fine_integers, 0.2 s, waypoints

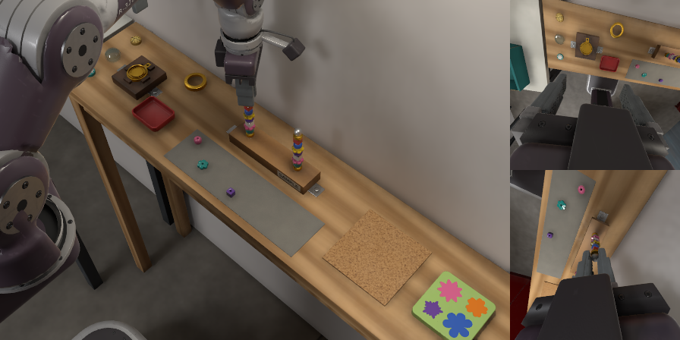R 535 -71 138, 0 0 -100, 82 57 0, 13. L 490 188 258, 0 0 -100, 0 -100 0, 94. Base. Camera -2 -655 976, 41 44 -80, 69 -72 -5
53546,-7121,13790,-14475,-27851,-27,1332,49029,18804,25804,-31409,2,31,9400,0,0,0

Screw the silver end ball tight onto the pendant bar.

53585,-7141,13795,-18486,-25363,-18,926,49036,18817,25797,-31396,1,37,9400,-7,-10,-3
